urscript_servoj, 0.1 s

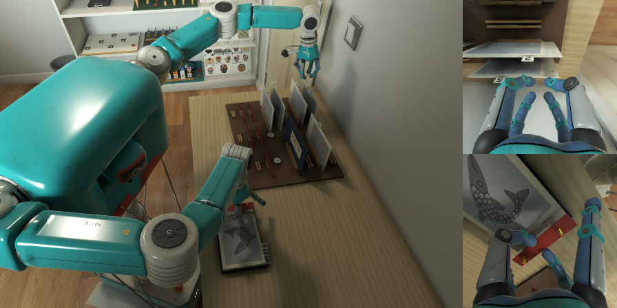R joints 93 9 -85 83 88 -79 -26, 383 75 802, 1 -2 -100, -46 89 -2, 17, tips 0 -16 112, 85 0 118, 0 14 111, -85 0 118. L joints 66 89 -64 60 98 -82 -29, 474 670 922, 12 5 -99, -95 28 -10, 23, tips 0 18 123, 18 0 123, 0 -18 123, -18 0 123. Torso joints 362. Base. Camera 526 -369 1549, -22 64 -74, 94 33 0
servoj([1.6206, 0.1632, -1.4774, 1.4401, 1.5379, -1.3845, -0.4583]) # right
rq_move(221) # right
set_thumb([0.000, -0.016, 0.112]) # right
set_index([0.085, 0.000, 0.118]) # right
set_middle([0.000, 0.014, 0.111]) # right
set_ring([-0.085, 0.000, 0.118]) # right
servoj([1.1580, 1.5498, -1.1224, 1.0439, 1.7154, -1.4326, -0.5082]) # left
rq_move(208) # left
set_thumb([0.000, 0.018, 0.123]) # left
set_index([0.018, 0.000, 0.123]) # left
set_middle([0.000, -0.018, 0.123]) # left
set_ring([-0.018, 0.000, 0.123]) # left
set_torso([0.362])
set_base([0.000, 0.000, 0.0000])

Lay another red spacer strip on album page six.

servoj([1.6127, 0.1592, -1.4836, 1.4358, 1.5306, -1.3783, -0.4593]) # right
rq_move(251) # right
set_thumb([0.000, -0.005, 0.104]) # right
set_index([0.086, 0.000, 0.117]) # right
set_middle([0.000, 0.000, 0.102]) # right
set_ring([-0.086, 0.000, 0.117]) # right
servoj([1.1419, 1.5464, -1.1226, 1.0437, 1.7182, -1.4166, -0.5099]) # left
set_base([0.000, 0.000, 0.0003])
